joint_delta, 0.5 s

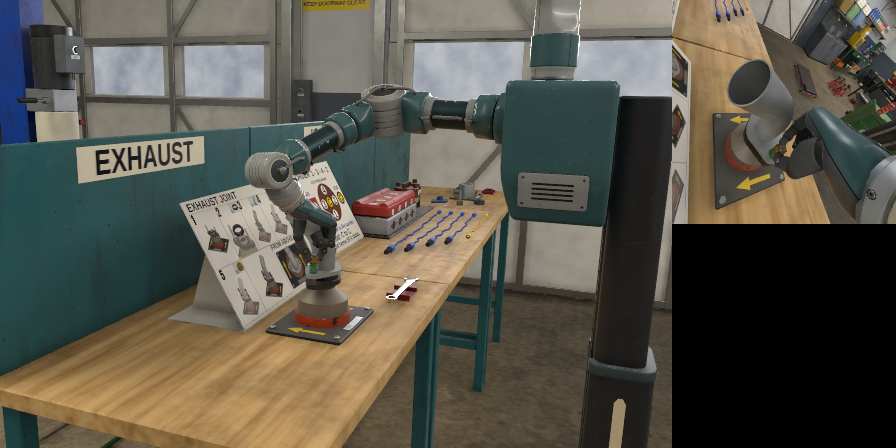R joints 94 9 -113 77 -76 109 15, 498 -48 164, 3 -9 -100, -62 -79 6, 4, tips 16 34 123, 15 61 125, 6 44 73, -10 40 65, -21 39 59. Torso joints 801. Base. Camera -5 1110 491, 36 -91 -20, -93 -37 2

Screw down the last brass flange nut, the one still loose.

R476551537433647436803496t502522491i504477491m500500494r500500495l500500495 T501 B500500500
